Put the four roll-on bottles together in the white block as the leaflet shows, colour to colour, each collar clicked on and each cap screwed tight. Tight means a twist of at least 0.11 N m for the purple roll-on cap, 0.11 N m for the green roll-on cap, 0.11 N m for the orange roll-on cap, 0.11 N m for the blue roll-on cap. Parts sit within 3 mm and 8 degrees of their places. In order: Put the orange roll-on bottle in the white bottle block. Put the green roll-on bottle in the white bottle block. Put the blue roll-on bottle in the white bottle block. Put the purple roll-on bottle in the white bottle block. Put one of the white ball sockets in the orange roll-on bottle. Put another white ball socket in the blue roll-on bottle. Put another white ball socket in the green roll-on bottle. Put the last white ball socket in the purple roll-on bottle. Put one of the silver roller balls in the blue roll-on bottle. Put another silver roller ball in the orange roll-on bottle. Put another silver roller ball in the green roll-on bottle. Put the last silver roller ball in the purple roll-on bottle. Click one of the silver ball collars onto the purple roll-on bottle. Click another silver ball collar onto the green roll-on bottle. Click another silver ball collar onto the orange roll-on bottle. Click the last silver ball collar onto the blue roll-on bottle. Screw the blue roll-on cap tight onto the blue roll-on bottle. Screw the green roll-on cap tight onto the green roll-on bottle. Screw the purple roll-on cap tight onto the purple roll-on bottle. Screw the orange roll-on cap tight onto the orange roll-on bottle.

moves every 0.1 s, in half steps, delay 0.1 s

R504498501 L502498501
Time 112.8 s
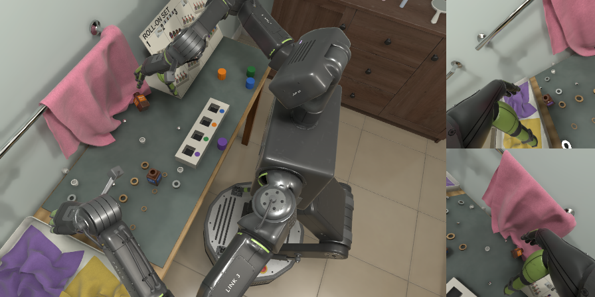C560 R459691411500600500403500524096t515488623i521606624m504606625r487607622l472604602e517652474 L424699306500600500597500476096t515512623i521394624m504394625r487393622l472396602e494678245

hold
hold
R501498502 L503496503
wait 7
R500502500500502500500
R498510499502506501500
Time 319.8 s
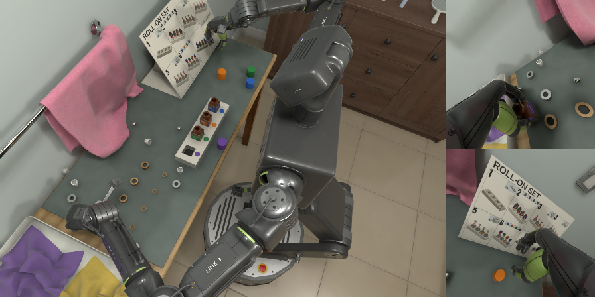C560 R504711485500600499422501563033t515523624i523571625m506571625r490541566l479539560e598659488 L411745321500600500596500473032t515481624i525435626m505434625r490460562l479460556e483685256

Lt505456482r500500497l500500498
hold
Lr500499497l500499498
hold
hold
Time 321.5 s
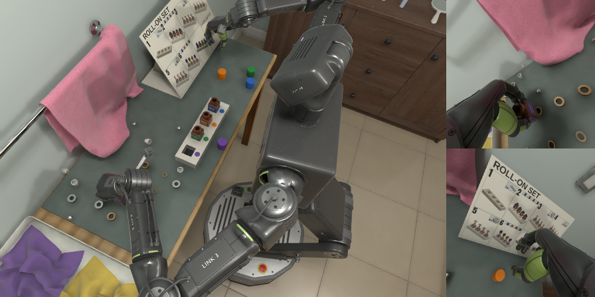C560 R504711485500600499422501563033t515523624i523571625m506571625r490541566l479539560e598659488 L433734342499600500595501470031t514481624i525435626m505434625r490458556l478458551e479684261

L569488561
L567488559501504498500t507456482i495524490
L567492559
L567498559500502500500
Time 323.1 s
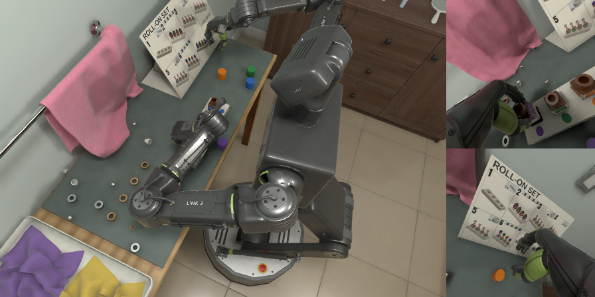C560 R504711485500600499422501563033t515523624i523571625m506571625r490541566l479539560e598660488 L481735390499600500593500463031t516481624i523435626m507435625r490458556l478458551e465694315

hold
hold
hold
hold
hold
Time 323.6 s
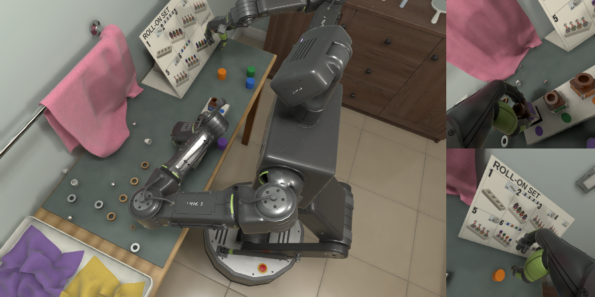C560 R504711485500600499422501563033t515523624i523571625m506571625r490541566l479539560e598660488 L481736390500600500593500463031t515481624i523435626m507434625r490458556l478458551e465694315

L505498497500504500500
L509500496
L507502496500504500500
L503502497
L501502498
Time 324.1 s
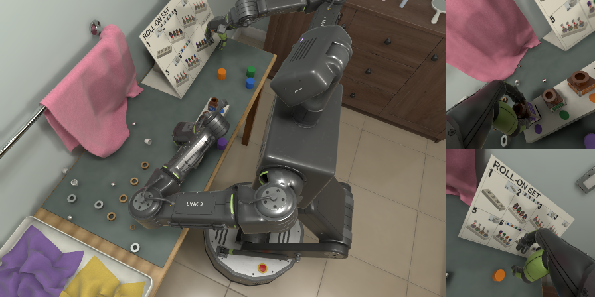C560 R504711485500600499422501563033t515523624i523571625m506571625r490541566l479539560e598660488 L482736390500600500592500461031t515481624i523435626m507434625r490458556l478458551e465694314

L501504498
L501506498
L501506498
L501498498
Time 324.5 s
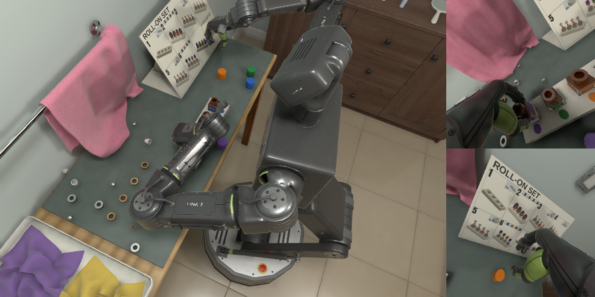C560 R504711485500600499422501563033t515523624i523571625m506571625r490541566l479539560e598660488 L482737390500600500592500461031t515481624i523435626m507434625r490458556l478458551e465695314

hold
hold
hold
hold
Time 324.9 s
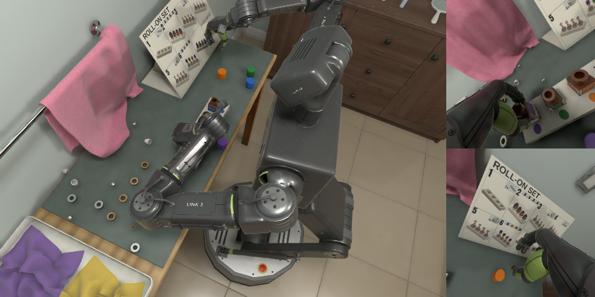C560 R504711485500600499422501563033t515523624i523571625m506571625r490541566l479539560e598660488 L482737390500600500592500461031t514481624i523435626m507434625r490458556l478458551e465695314

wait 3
L503500497
L503502497
L501502498
L501502498
hold
L501500498
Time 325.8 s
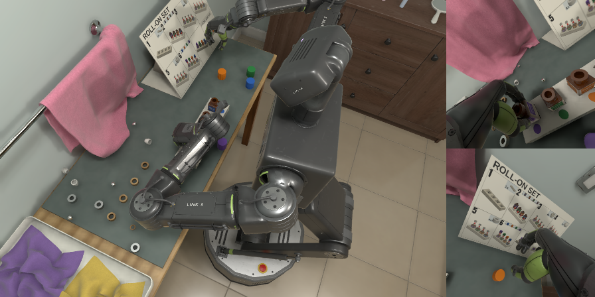C560 R504711485500600499422501563033t515523624i523571625m506571625r490541566l479539560e598660488 L482737390500600500592500461031t514481624i523435626m507434625r490458556l478458551e465695314

L501498498
hold
L502496499
Lt506456482i497524491
L502498499
L501500496
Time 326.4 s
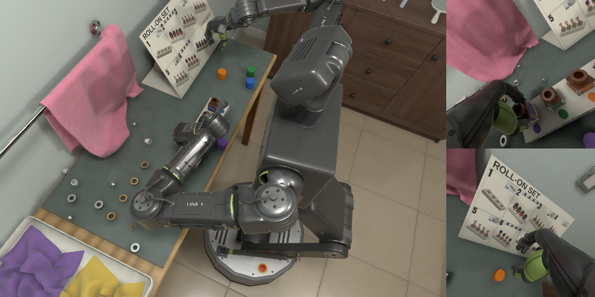C560 R504711485500600499422501563033t515523624i523571625m506571625r490541566l479539560e598660488 L482737390500600500592500461031t514481624i524435626m507434625r490458556l478458551e465695314

L501502496
L501504498
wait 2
L502500494
L500500494
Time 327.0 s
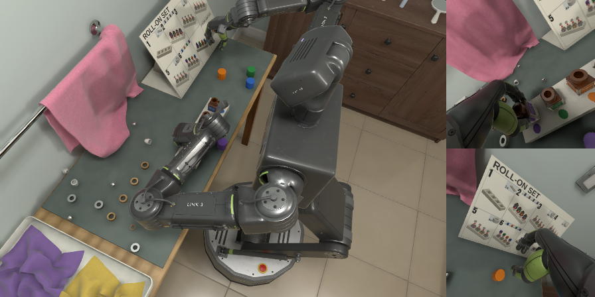C560 R504711485500600499422500563033t515523624i523571625m506571625r490541566l479539560e598660488 L482737390500600500592500461031t514481624i525435626m508434625r490458556l478458551e465695314

L497500497t507456482
L496496499
L496496499
hold
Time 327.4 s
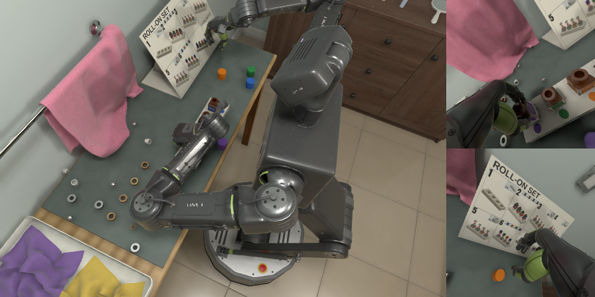C560 R504711485500600499422501563033t515523624i523571625m506571625r490541566l479539560e598660488 L482737389500600500592500461031t516481624i525435626m508434625r490458556l478458551e465695314

L498496499
L499496502
L502498501
L502502499
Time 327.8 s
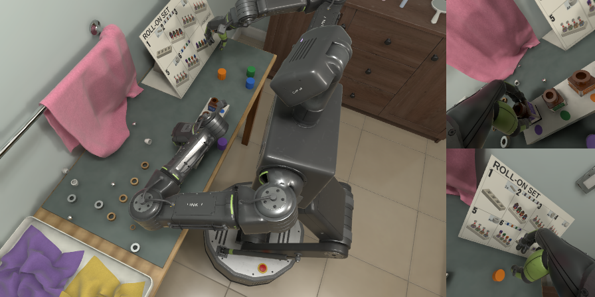C560 R504711485500600499422501563033t515523624i523571625m506571625r490541566l479539560e598660488 L481737390500600500592500461031t516481624i525435626m508434625r490458556l478458551e465695314

hold
L501502498
L501504498
L503502497
L505502497
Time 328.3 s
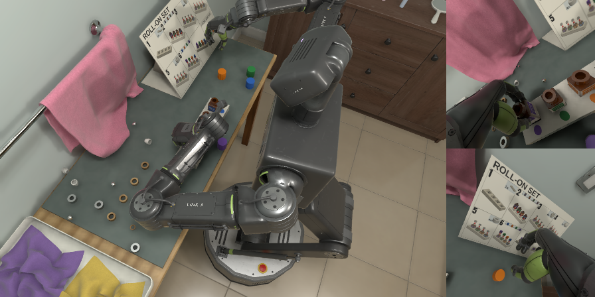C560 R504711485500600499422500563033t515523624i523571625m506571625r490541566l479539560e598660488 L482737390500600500592500461031t516481624i525435626m508434625r490458556l478458551e465695314

L504500499
L506498502
L504498499
L505496497
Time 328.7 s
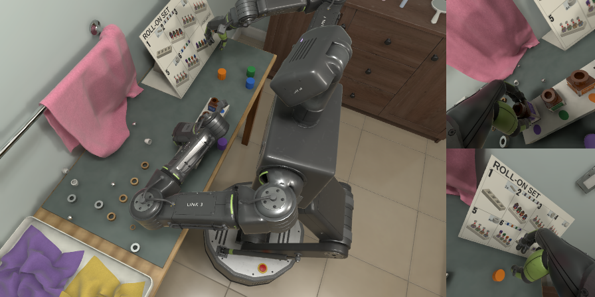C560 R504711485500600499422501563033t515523624i523571625m506571625r490541566l479539560e598660488 L482737390500600500592500461031t516481624i525435626m508434625r490458556l478458551e465695315

L505498497
L505496497
L503494497
L501496496
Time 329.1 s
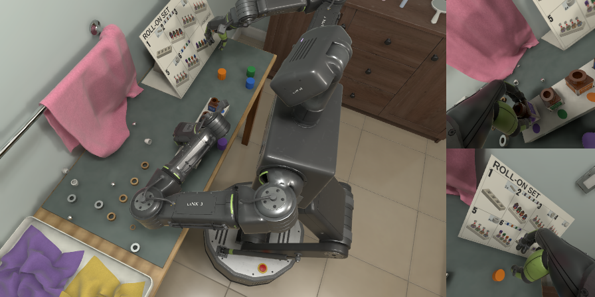C560 R504711485500600499422501563033t515523624i523571625m506571625r490541566l479539560e598660488 L483737390500600500592500461031t516481624i525435626m508434625r490458556l478458551e465696315

L501500496
L501502498
L501502498
L501502498
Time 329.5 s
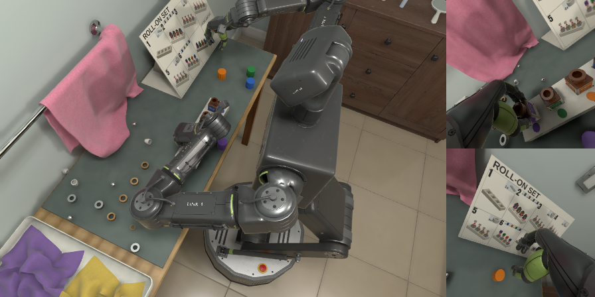C560 R504711485500600499422501563033t515523624i523571625m506571625r490541566l479539560e598660488 L483737390500600500592500461031t516481624i525435626m508434625r490458556l478458551e465696315

L501504498
hold
L499502498
L497500495
hold
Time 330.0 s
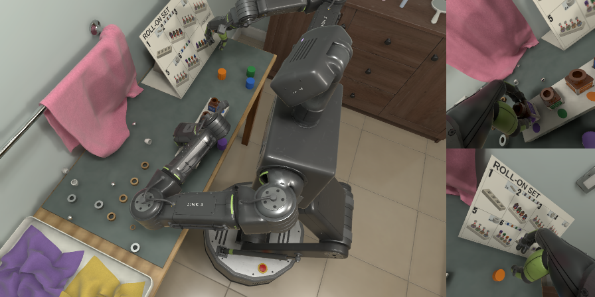C560 R504711485500600499422500563033t515523624i523571625m506571625r490541566l479539560e598660488 L483737390500600500592500460031t516481624i525435626m508434625r490458556l478458551e465696315

L499498496
L498496493
hold
L497496497
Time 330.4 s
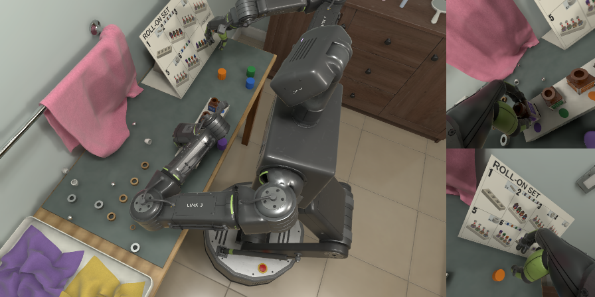C560 R504711485500600499422501563033t515523624i523571625m506571625r490541566l479539560e598660488 L482737389500600500592500461031t516481624i525435626m508434625r490458556l478458551e465696314

L497494497
L499496498
L501500498
L502504499
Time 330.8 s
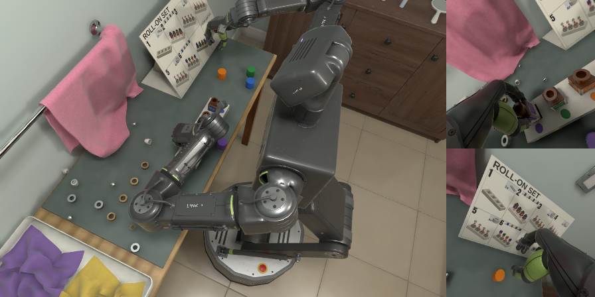C560 R504711485500600499422501563033t515523624i523571625m506571625r490541566l479539560e598660488 L482736389500600500592500461031t516481624i525435626m508434625r490458556l478458551e465695313

L501504498
L501504498
hold
L504502499
L502500501
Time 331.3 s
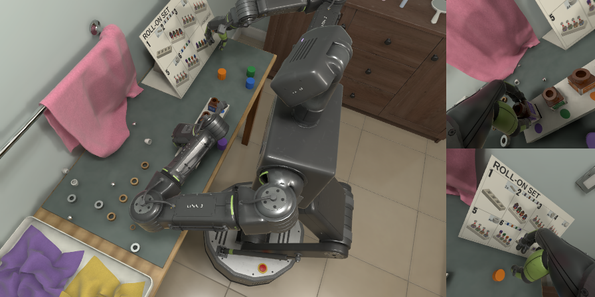C560 R504711485500600499422500563033t515523624i523571625m506571625r490541566l479539560e598660488 L482737389500600500592500461031t516481624i525435626m508434625r490458556l478458551e465696313

L500498500
hold
L498496499
L496496499
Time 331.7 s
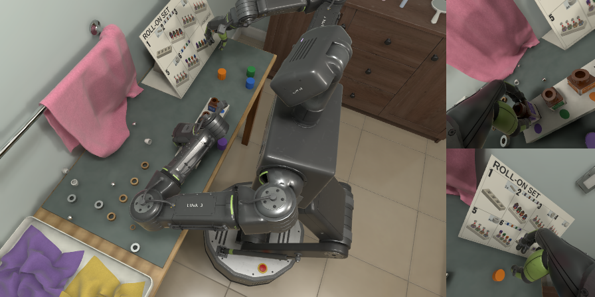C560 R504711485500600499422501563033t515523624i523571625m506571625r490541566l479539560e598660488 L482737389500600500592500461031t516481624i525435626m508434625r490458556l478458551e465696314

L498500499
L501502498
L501504498
L502504499
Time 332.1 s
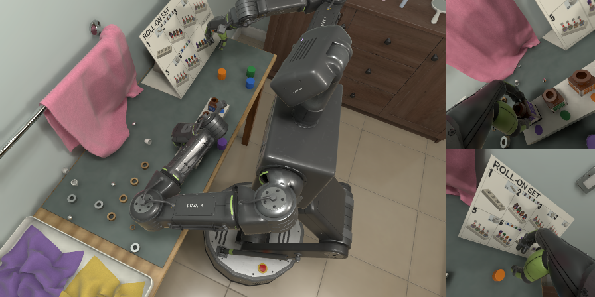C560 R504711485500600499422500563033t515523624i523571625m506571625r490541566l479539560e598660488 L481737389500600500592500461031t516481624i525435626m508434625r490458556l478458551e465696314

L503502497
hold
hold
hold
hold
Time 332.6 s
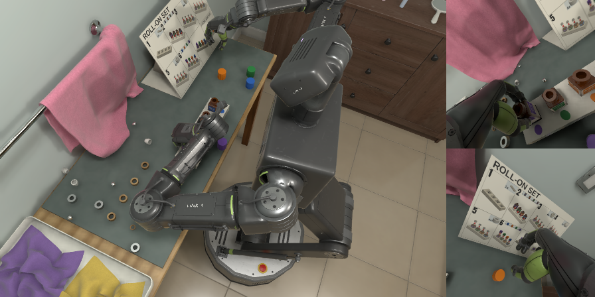C560 R504711485500600499422501563033t515523624i523571625m506571625r490541566l479539560e598660488 L481737389499600500592501461031t516481624i525435626m508434625r490458556l478458551e465696313

hold
L501500498
L502498501
L502500501
L502502499
Lt506456482i495525490m498519492
L501504498
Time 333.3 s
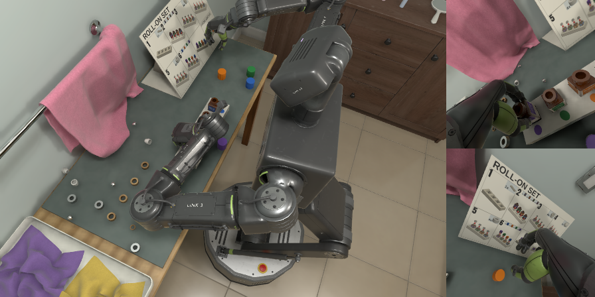C560 R504711485500600499422501563033t515523624i523571625m506571625r490541566l479539560e598660488 L482737390499600500592501461031t516481624i525435626m508434625r490458556l478458551e465696314

hold
L502500501
hold
L501500498
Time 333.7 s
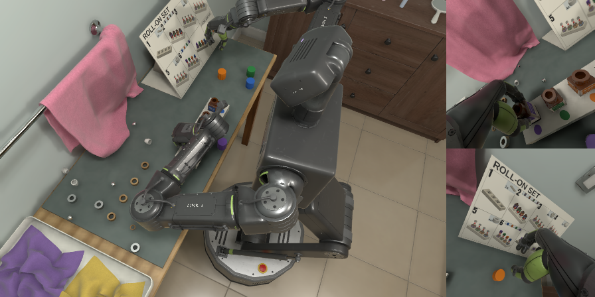C560 R504711485500600499422500563033t515523624i523571625m506571625r490541566l479539560e598660488 L482737390499600500592501461032t516481624i523434626m507434625r490458556l478458551e465696314

hold
L501502496
hold
L500502500
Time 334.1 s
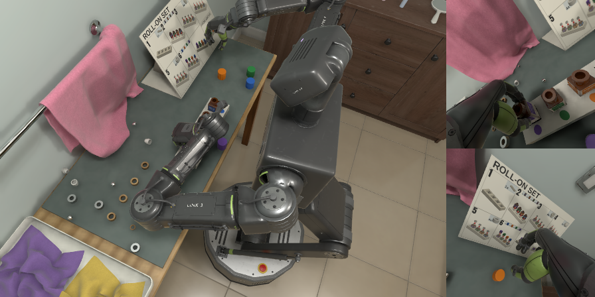C560 R504711485500600499422501563033t515523624i523571625m506571625r490541566l479539560e598660488 L482737390499600500592501460032t516481624i523434626m507434625r490458556l478458551e465696314

L503498503
L505498503
hold
L504498501
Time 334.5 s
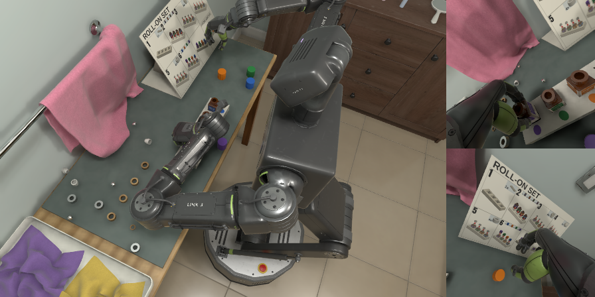C560 R504711485500600499422501563033t515523624i523571625m506571625r490541566l479539560e598660488 L482737390499600500592501461032t516481624i523434626m507434625r490458556l478458551e465696315

L502498499
hold
L503500497
L503502497
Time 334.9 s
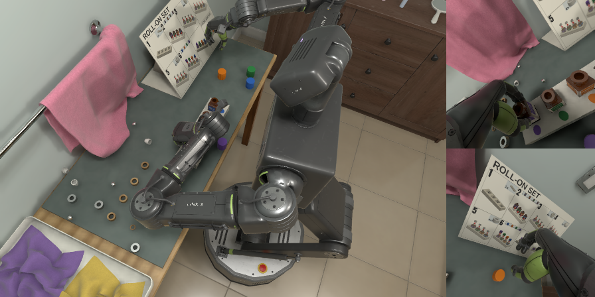C560 R504711485500600499422501563033t515523624i523571625m506571625r490541566l479539560e598660488 L482737390499600500592501461032t516481624i523434626m507434625r490458556l478458551e465696315

hold
L501502498
hold
hold
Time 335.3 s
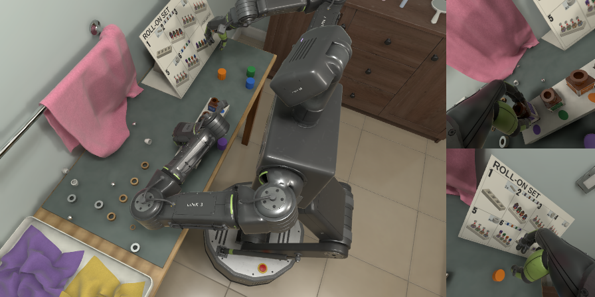C560 R504711485500600499422501563033t515523624i523571625m506571625r490541566l479539560e598660488 L482737390500600500592500460032t516481624i523434626m507434625r490458556l478458551e465696315

L502500499
L501502498499500502500t505456482i497525490
L501502498
L501500498499500502500
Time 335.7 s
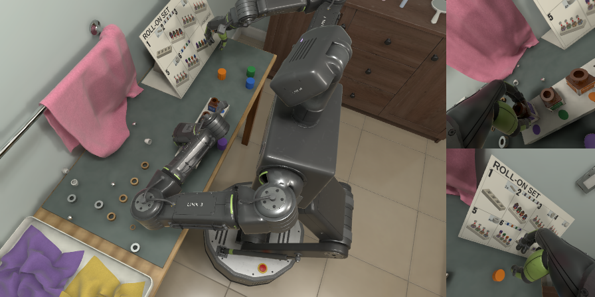C560 R504711485500600499422501563033t515523624i523571625m506571625r490541566l479539560e598660488 L482738390499600499592501460032t516481624i523434626m507434625r490458556l478458551e465697315

L502500499499502502500
L502502499499502502500
L501502498
L501502498
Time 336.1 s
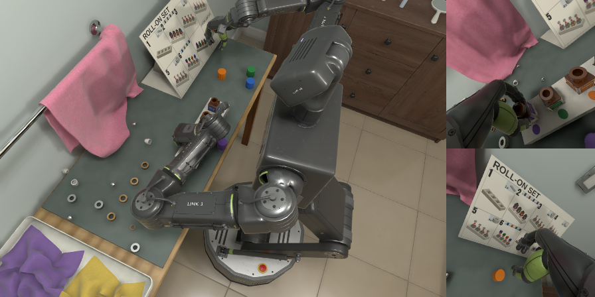C560 R504711485500600499422501563033t515523624i523571625m506571625r490541566l479539560e598660488 L482739390498600499591502459032t516481624i523434626m507434625r490458556l478458551e466697315

L501502498499500502500
L501504498
hold
L501502498
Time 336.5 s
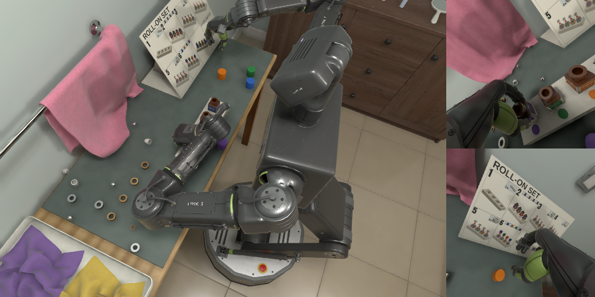C560 R504711485500600499422501563033t515523624i523571625m506571625r490541566l479539560e598660488 L482740390497600498591502459032t516481624i523434626m507434625r490458556l478458551e466697315

L501502498
L501504498t504456482
L501502498499500502500
L501502498
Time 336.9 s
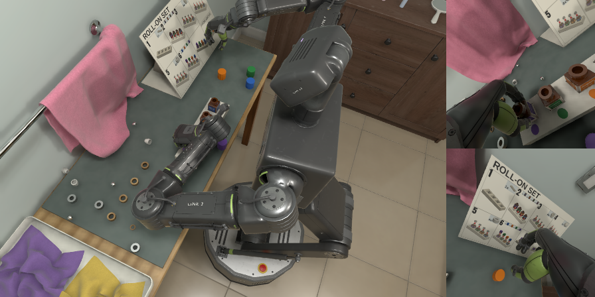C560 R504711485500600499422501563033t515523624i523571625m506571625r490541566l479539560e598660488 L482741390497600498591502459032t515481624i523434626m507434625r490458556l478458551e466698315

L501502498
L501502498
L501502498
L501504498
